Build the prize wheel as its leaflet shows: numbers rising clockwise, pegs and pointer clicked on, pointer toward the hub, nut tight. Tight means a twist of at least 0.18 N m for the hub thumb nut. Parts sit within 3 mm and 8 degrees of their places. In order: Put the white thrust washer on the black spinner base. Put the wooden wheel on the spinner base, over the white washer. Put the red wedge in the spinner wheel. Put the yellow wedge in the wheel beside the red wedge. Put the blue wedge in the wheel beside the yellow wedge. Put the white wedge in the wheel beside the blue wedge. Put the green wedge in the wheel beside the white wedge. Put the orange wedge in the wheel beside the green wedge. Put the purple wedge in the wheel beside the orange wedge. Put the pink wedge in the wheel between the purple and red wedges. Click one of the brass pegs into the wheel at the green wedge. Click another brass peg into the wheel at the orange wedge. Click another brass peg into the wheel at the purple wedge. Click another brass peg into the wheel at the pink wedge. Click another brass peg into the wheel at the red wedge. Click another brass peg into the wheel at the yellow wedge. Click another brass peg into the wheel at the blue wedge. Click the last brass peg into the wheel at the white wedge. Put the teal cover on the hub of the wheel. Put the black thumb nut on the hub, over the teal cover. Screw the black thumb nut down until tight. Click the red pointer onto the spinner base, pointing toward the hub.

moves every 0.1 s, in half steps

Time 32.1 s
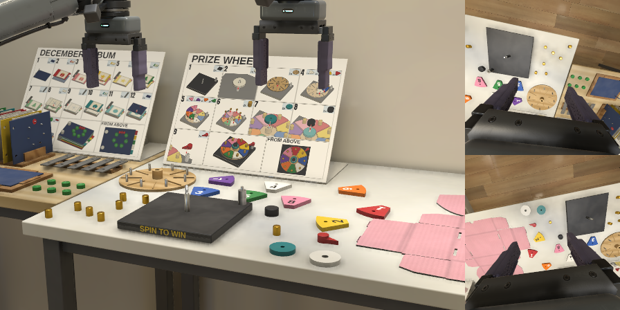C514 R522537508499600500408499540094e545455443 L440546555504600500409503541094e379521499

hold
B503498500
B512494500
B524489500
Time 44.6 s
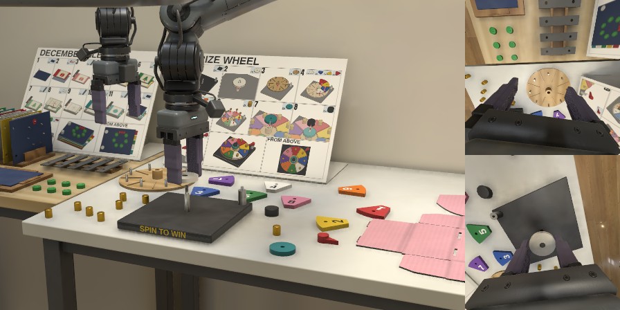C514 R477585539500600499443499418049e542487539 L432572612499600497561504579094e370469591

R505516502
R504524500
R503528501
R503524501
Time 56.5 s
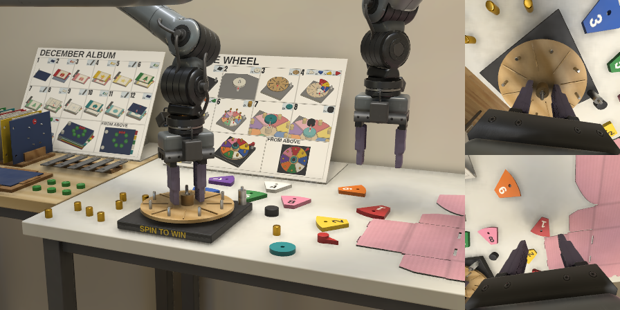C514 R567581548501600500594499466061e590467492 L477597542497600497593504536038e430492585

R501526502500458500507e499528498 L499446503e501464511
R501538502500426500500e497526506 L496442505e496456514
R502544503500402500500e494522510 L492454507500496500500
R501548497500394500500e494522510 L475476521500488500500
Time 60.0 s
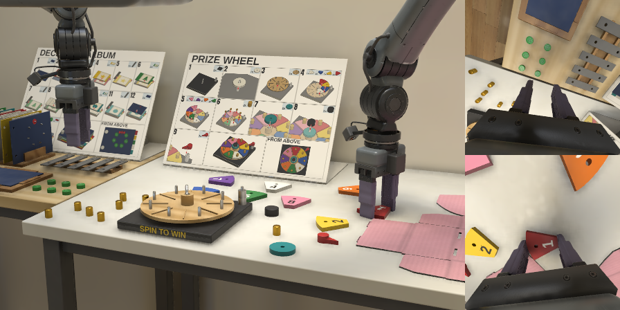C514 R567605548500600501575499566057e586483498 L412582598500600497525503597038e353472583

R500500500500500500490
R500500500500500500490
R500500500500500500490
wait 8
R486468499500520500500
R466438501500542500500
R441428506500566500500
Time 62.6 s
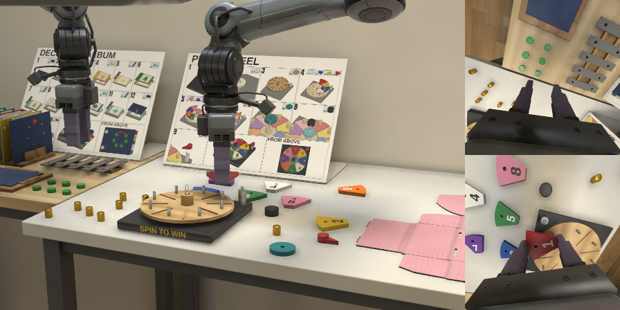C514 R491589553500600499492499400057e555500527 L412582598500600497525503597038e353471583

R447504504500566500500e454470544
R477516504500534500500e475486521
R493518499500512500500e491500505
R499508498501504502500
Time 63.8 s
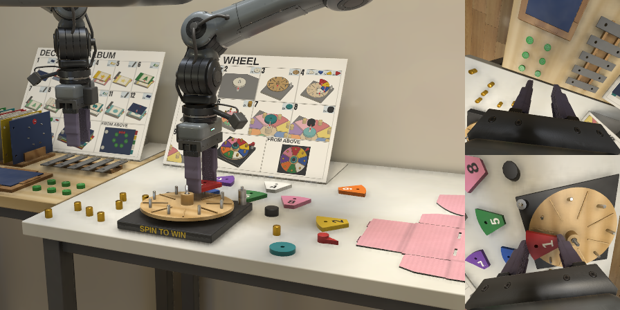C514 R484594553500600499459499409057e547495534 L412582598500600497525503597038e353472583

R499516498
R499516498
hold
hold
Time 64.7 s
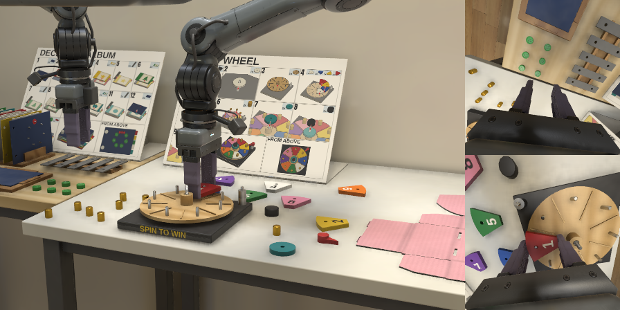C514 R483596553500600499460499408057e546495534 L412582598500600497525503597038e353472583

R497506502500494500509
hold
hold
hold
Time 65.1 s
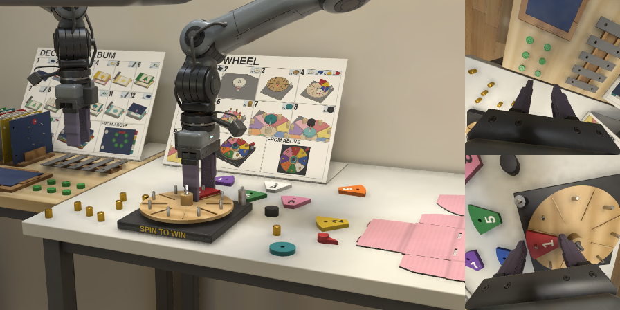C514 R483597553500600499462499407071e545496534 L412582599500600497525503597038e353472583

hold
R500496500
R500470500
R504444500
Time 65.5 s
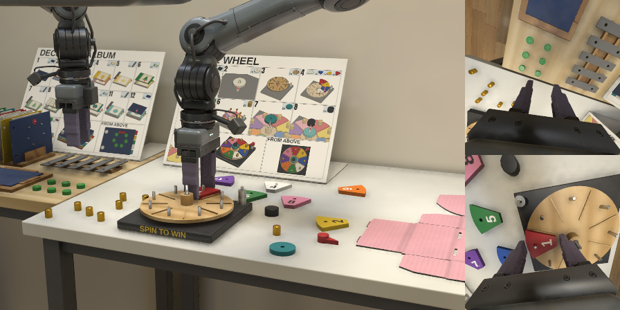C514 R483594553500600499462499407066e546494534 L412582598500600497525503597038e353472583

R519454496500508500500
R539480487499518498505
R572496473497534499500
R602502466498552501500
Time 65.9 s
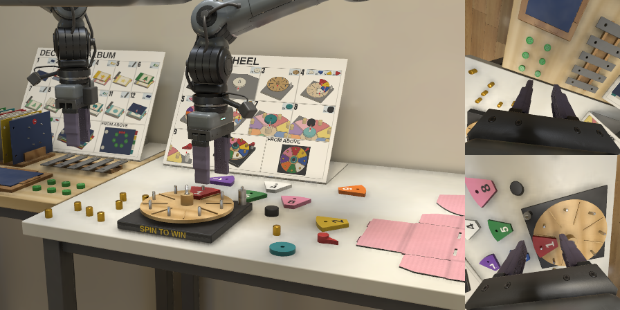C514 R492588550500600499449499414067e555491530 L411582599500600497525503597038e353472583

R626506459500568500500e607490417
R635506454500580500497
R638502455500582500500
R635504454500578500500
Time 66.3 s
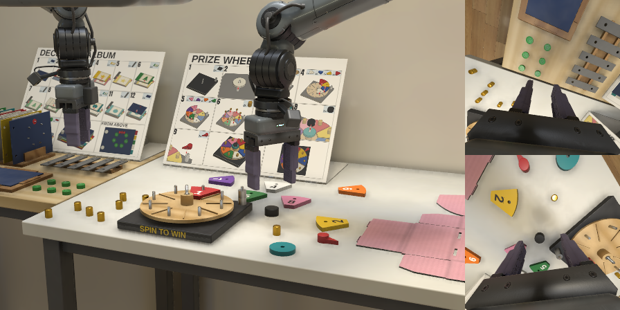C514 R521589540499600499410499456069e578489508 L412582598500600497525503597038e352472583

R620524460500566500500
R599544467500550500500e536498420
R563542481500532500500
R534530490500516500500
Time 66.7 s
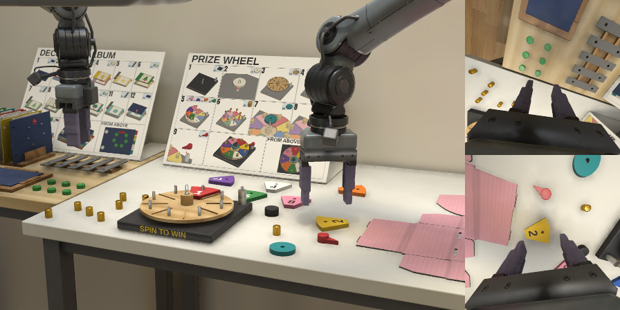C514 R542596532499600500400499495068e588488490 L412582598500600497525503597038e353472583

R514516497500506500500
R503504498
hold
hold
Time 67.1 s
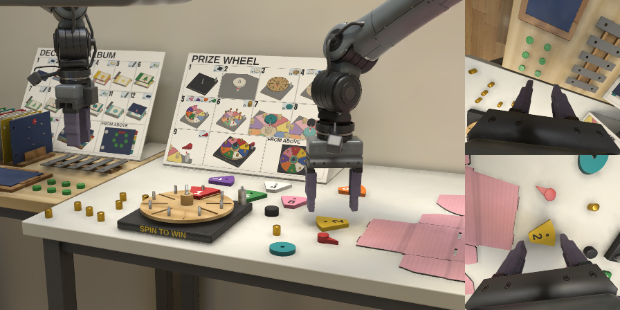C514 R544598532499600500400499498068e588489488 L412582598500600497525503597038e353472583

R499524498
R499546494
R498538492
R499516498
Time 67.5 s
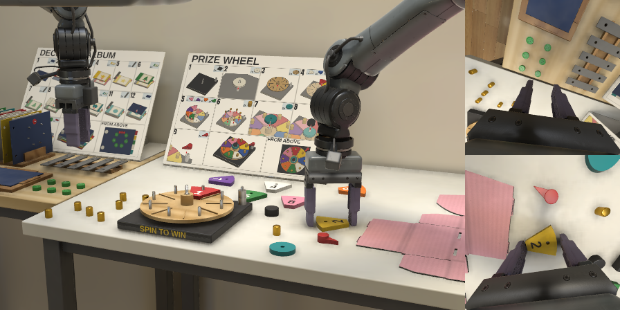C514 R543605531499600499400499497068e587493489 L412582598500600497525503597038e353472583

hold
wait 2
R502500499500500500460
R502500499500500500460
R500500500500500500460
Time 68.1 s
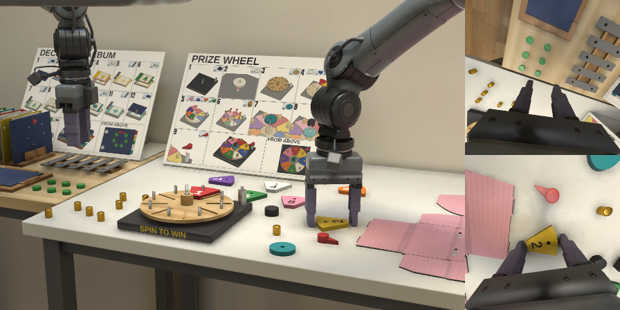C514 R544605531499600500400499497068e586493489 L412582598500600497525503597038e353472583

hold
hold
R500500500500500500460
R500500500500500500490
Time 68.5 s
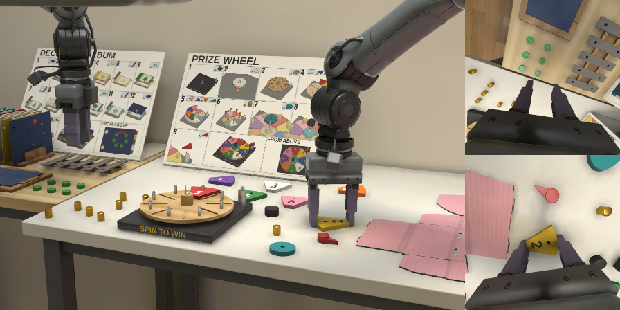C514 R544605531499600500400499497057e586493489 L412582598500600497525503597038e353472583

R500500500500500500490
R500500500500500500490
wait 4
R494470501500484500500
R485438502500462500500
R474422508500432500500e506458519
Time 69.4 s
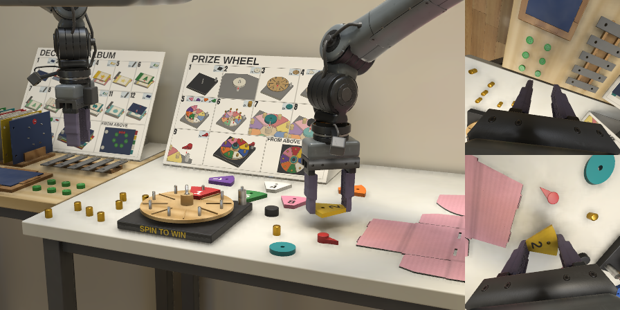C514 R542596531499600500403499477057e588490489 L412582598500600497525503597038e353472583

R460428511500408500500e497460536
R448456513500394500500e484474553
R439486514500388500500
R434498514499386498500
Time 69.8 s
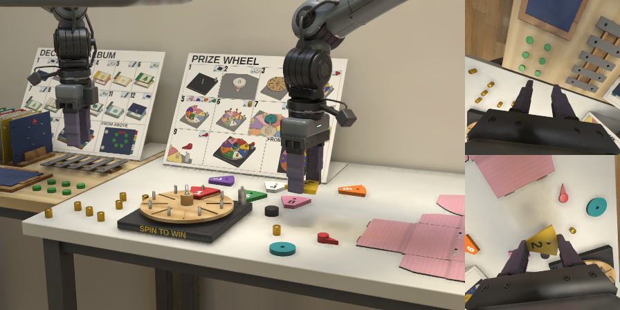C514 R530588535499600499451499413057e585484499 L412582598500600497525503597038e353472583

R434500514500388500500
R435500516500388500500e461494565
R434500514500386500500e454490569
R434500517500386500500e450490567
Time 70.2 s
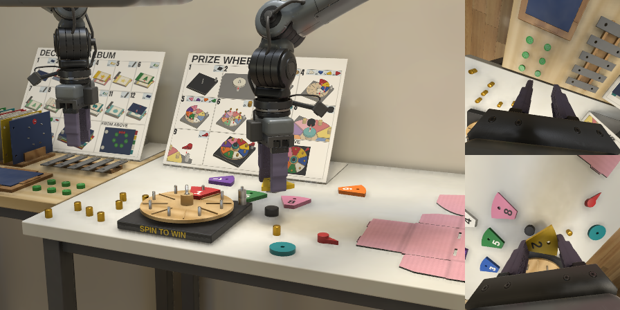C514 R515588539501600499537499407057e576483514 L412582598500600497525503597038e353472583

R435500516500388500500
R434498514500388500500
R434498514500386500500
R439500514500386500500e438484553
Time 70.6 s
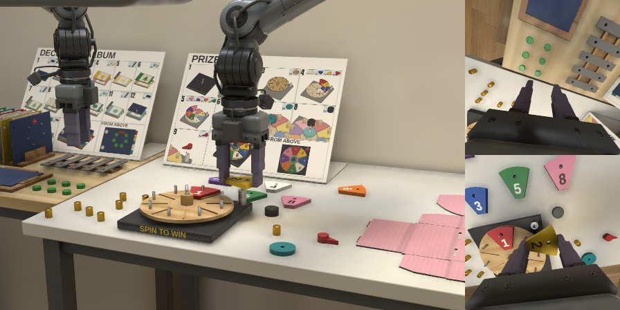C514 R500588543501600500595499469057e563481527 L412582598500600497525503597038e353472583

R445500512499390503500e441476547
R458498510501406502500e452482534
R469500506500428500500
R483510503500458500500
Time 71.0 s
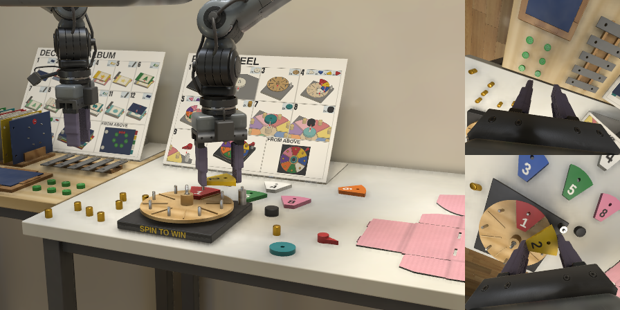C514 R490588545501600500595499532057e552478536 L412582598500600497525503597038e353472583

R494520501500482500500
R500516500
hold
hold
hold
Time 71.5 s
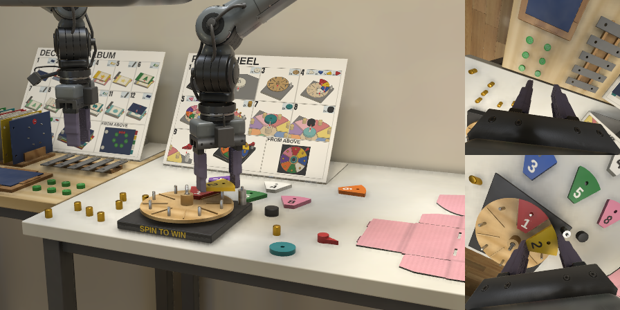C514 R490591545501600500593499536057e551479536 L412582598500600497525503597038e353472583

R497500504500498500500
R496502505
R497506502500498500500
R500510500
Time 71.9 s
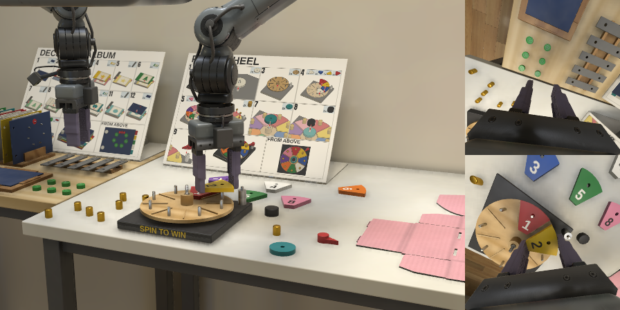C514 R489592545501600500593499538057e550480537 L412582598500600497525503597038e353472583

R500512500
R500514500
R498516501
R498516501
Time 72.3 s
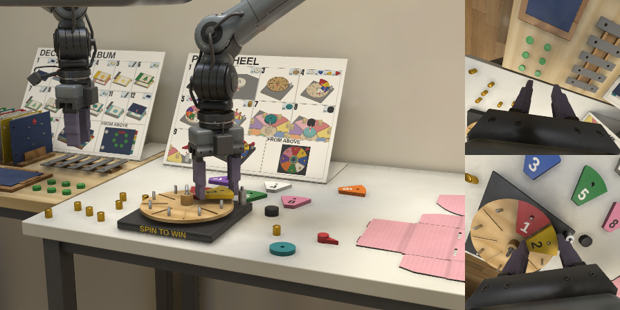C514 R489595546501600500593499538057e549482536 L412582598500600497525503597038e353472583

hold
hold
hold
R500506500
R500510500500500500514
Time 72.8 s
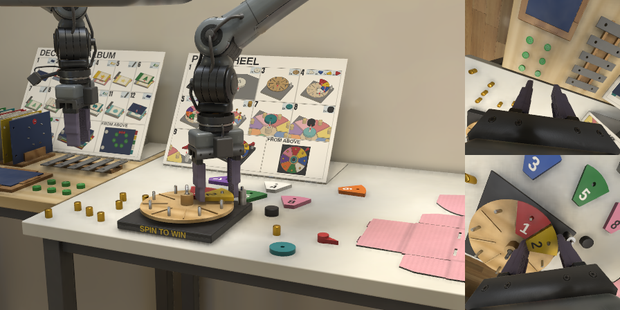C514 R489596546501600500593499538057e549483536 L412582598500600497525503597038e353472583

R499506498500500500509
hold
hold
R502494499
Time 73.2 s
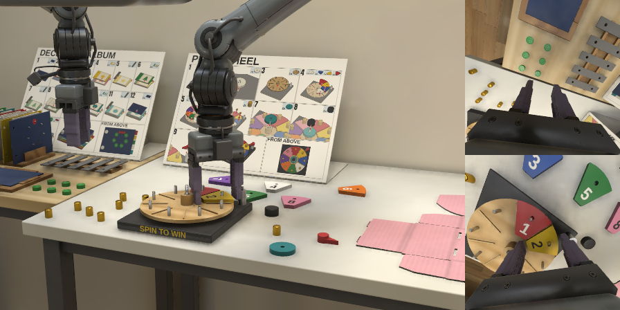C514 R489597545501600500593499538069e549483536 L412582598500600497525503597038e353472583

R503468501
R501444502
R499454510500494500500
R495480524500486500500
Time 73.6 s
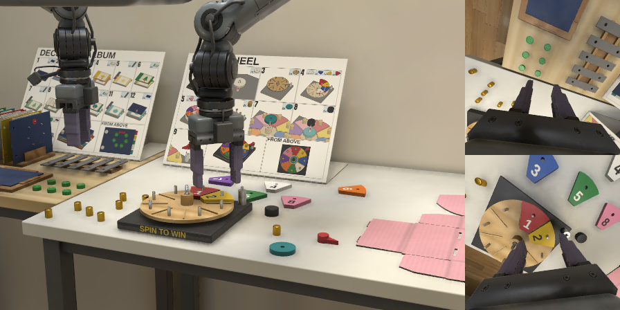C514 R489588546501600501592499539066e551478537 L412582598500600497525503597038e353472583

R486494553500468500500
R478500583500450500505e448480527
R471502608500434500500e429478533
R467506617500428500500e419484532
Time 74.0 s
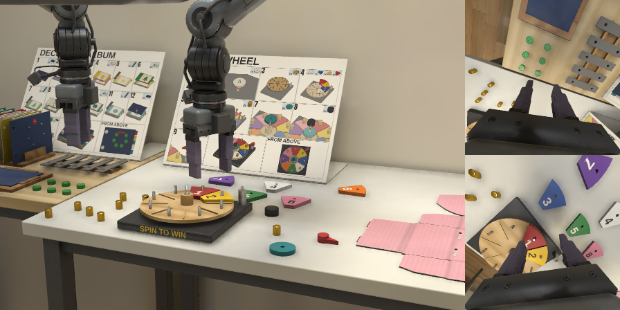C514 R485588563501600501572499569066e540473542 L412582599500600497525503597038e353471583

R473528595500442500500
R481546564500460500497e444536511
R493546532501478502500e473542501
R499532510501492502500e494534497
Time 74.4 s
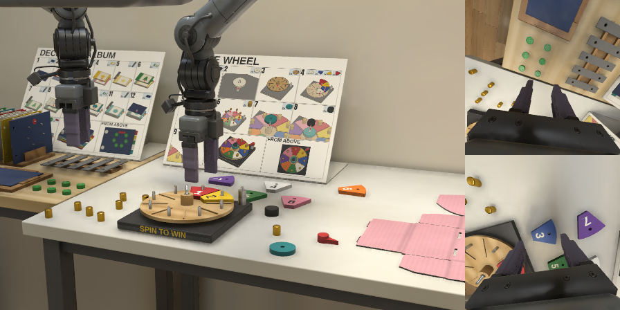C514 R480596578500600500545500589071e528479545 L412582598500600497525503597038e353472583

R501516502
R500506500
hold
hold
hold
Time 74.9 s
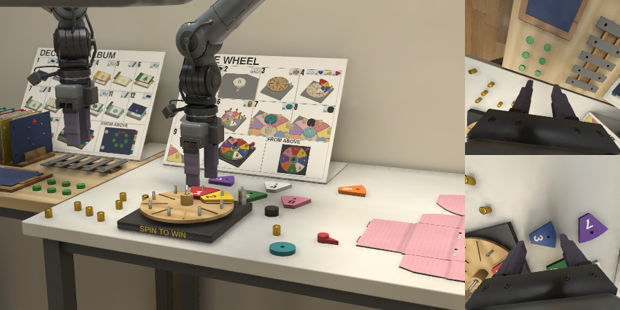C514 R480598578500600501545499589068e528481544 L412582598500600497525503597038e353472583

hold
R503512501
R504524503e499526494
R503528501e502538492
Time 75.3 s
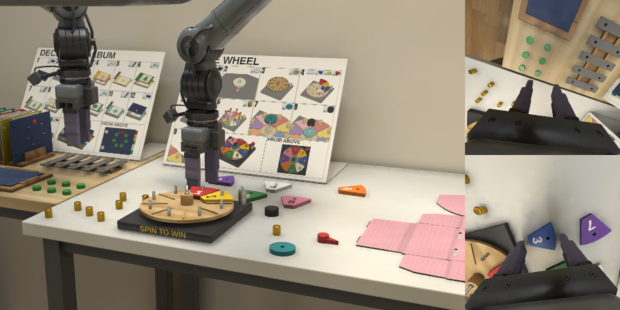C514 R480601579500600501545500589068e528484544 L412582598500600497525503597038e353471583

R503528501e501540490
R502520499e502530492
R500510500e502518495
Re501512497
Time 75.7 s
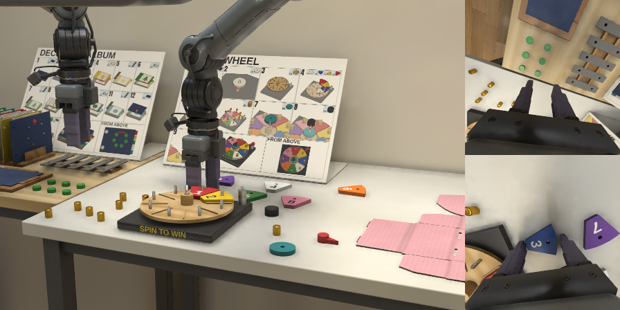C514 R481605579500600501545499589068e528490542 L412582598500600497525503597038e353472583

hold
hold
R498500501500500500460
R498500501500500500460
R500500500500500500460
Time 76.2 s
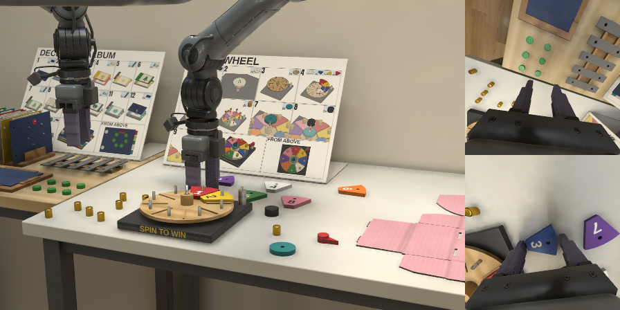C514 R481605579500600501545499589068e528491542 L412582598500600497525503597038e353471583

hold
R500500500500500500460
R500500500500500500490
R500500500500500500490
R500500500500500500490
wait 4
R498468501
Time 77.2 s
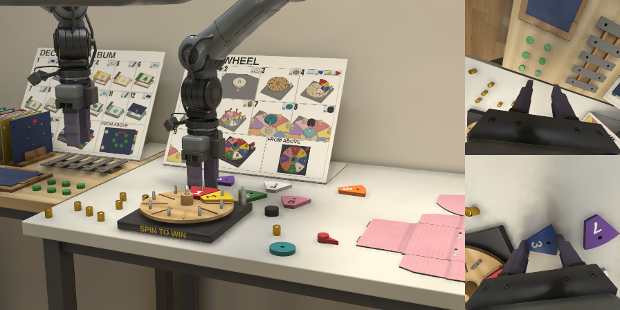C514 R481605579500600501545499589057e528491542 L412582598500600497525503597038e353471583

R499436498500504500500
R504422486500518500500
R505424465499536498500
R512434431499566498500
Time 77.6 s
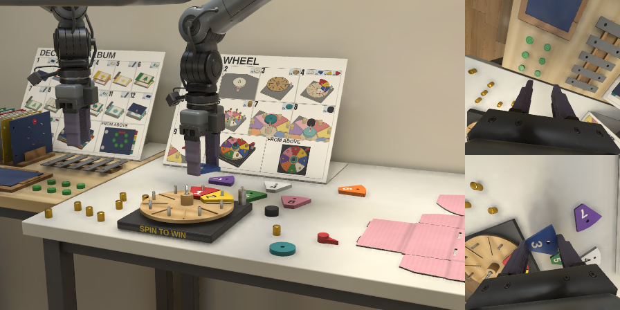C514 R481589575501600501557499582057e536482542 L412582599500600497525503597038e353471583

R517448403498592501500
R521472383498602501500e573516463
R522492375497604499500e559528462
R520500381499604498500e546512472
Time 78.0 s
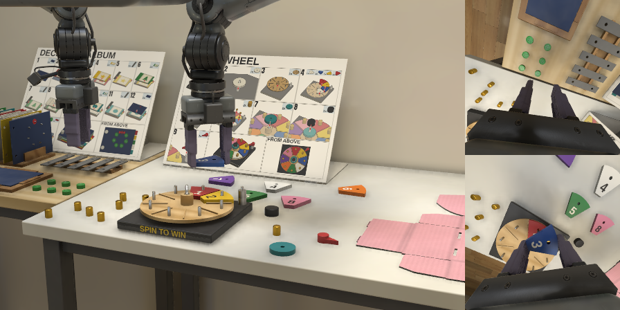C514 R486582552501600501598499521057e552485534 L412582598500600496525503597038e353472583

R518504393500600500500e532500480
R512520424498576501500e515502489
R507540455498548501500e501518493
R503542480500524500500
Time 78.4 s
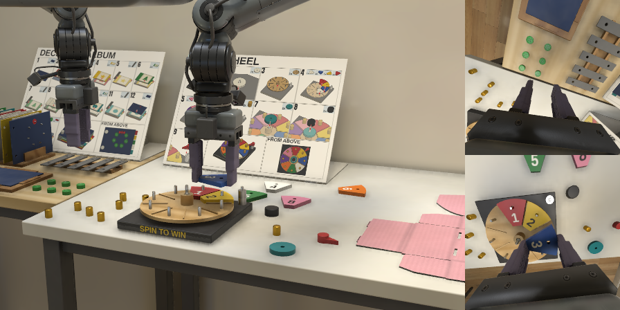C514 R490586535501600500593499464057e556487531 L412582598500600496525503597038e353472583

R502534495500508500500
R502520499
hold
hold
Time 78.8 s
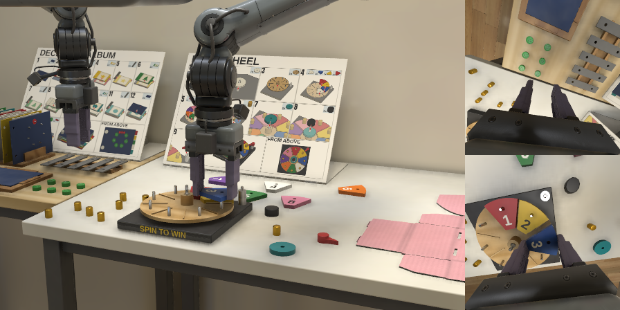C514 R490591534501600500592499461057e556490530 L412582598500600497525503597038e353472583

R499502503
R498506505
R497512504500498500500
R498514501
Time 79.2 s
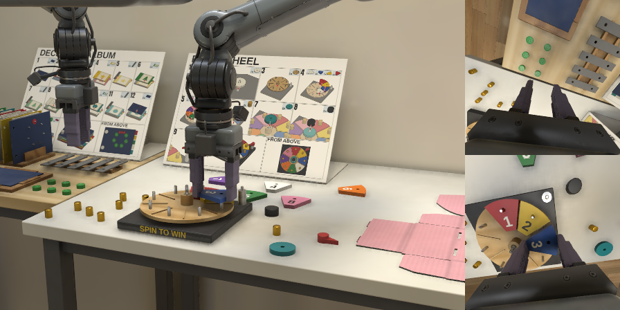C514 R490593535501600500592499461057e555491530 L412582598500600497525503597038e353472583

R500516500
R500516500
R500512500
hold
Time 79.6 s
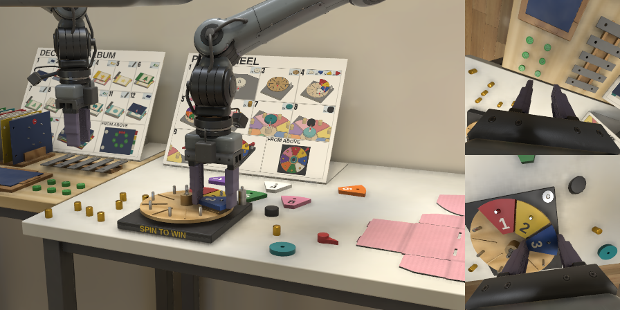C514 R490596535501600500592499462057e555493530 L412582598500600497525503597038e353472583

hold
hold
R498506497500506500500
R498510497500508500514
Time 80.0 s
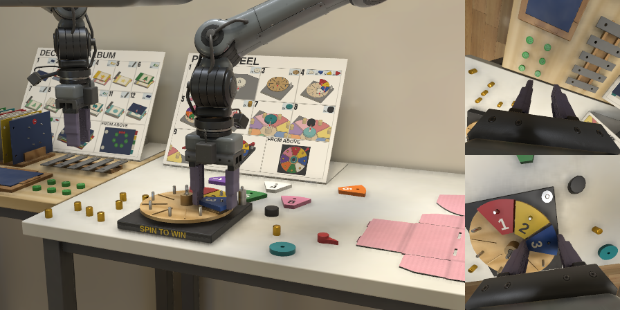C514 R490596534501600500592499460057e555493530 L412582599500600497525503597038e353472583

R498508497500506500509
hold
hold
hold
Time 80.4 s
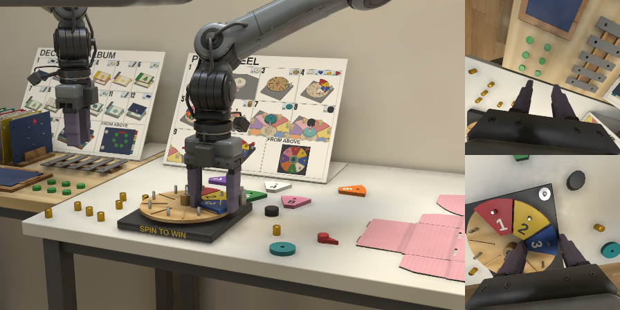C514 R489597534501600500590499457070e555494529 L412582598500600497525503597038e353472583

hold
R500496500
R501470502
R502446503500498500500
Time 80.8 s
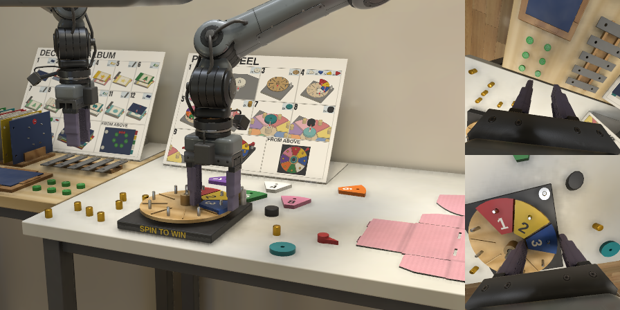C514 R489594534501600500591499458066e555493530 L412582598500600497525503597038e353472583

R509460516500488500500
R520488535500474500505
R536500565497450499500
R551498591500426500500e508446509
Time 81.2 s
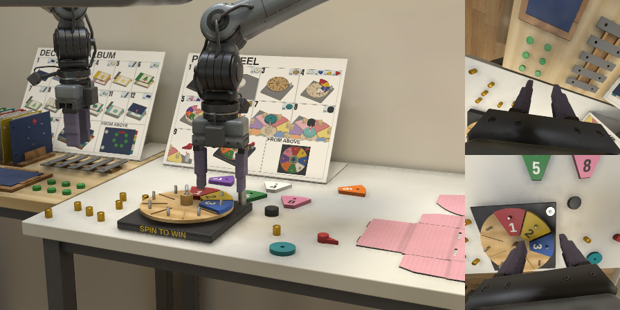C514 R494589542501600500598499479066e558486530 L412582598500600496525503597038e353472583

R559496605500412500500e498432517
R562498610500404500500
R564500613500400500497
R567500616500396500500
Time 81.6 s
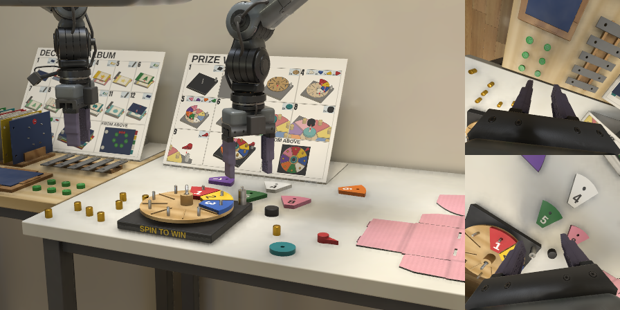C514 R507589566501600500588499548071e556474534 L412582598500600497525503597038e353472583

R564510611501404502500
R558530598501418502507e469524515
R541538569502442499500e476544507
R521536537502468499500e481542504
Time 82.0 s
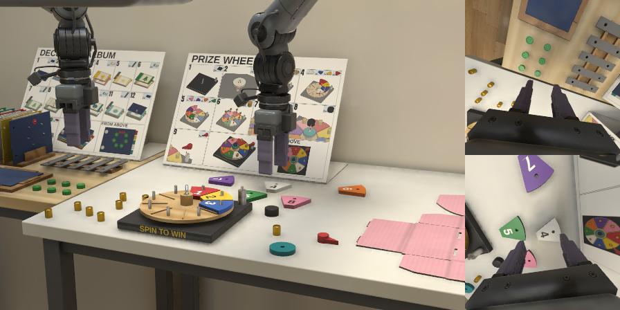C514 R519594587500600501544499590068e549477538 L412582599500600497525503597038e353472583

R507524517500484500500e488528500
hold
hold
hold
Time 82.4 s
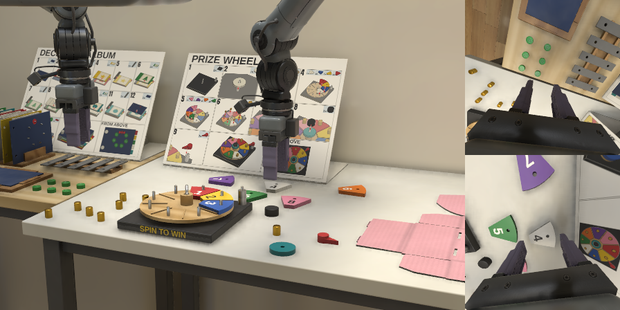C514 R520597589500600500538500593068e548480538 L412582598500600497525503597038e353472583

hold
R500504500
R502528499
R502548499
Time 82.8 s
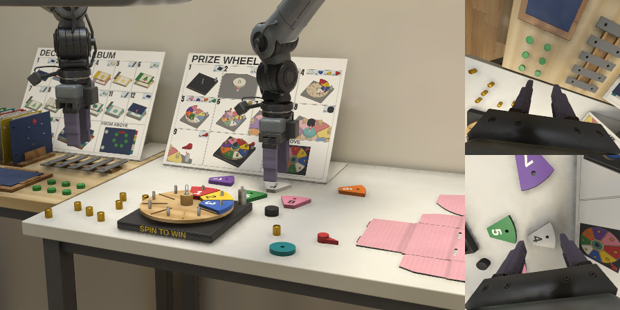C514 R520600589500600501538499593068e547482538 L412582599500600497525503597038e353472583

R499538498
R500516500
R501504502
R500502500
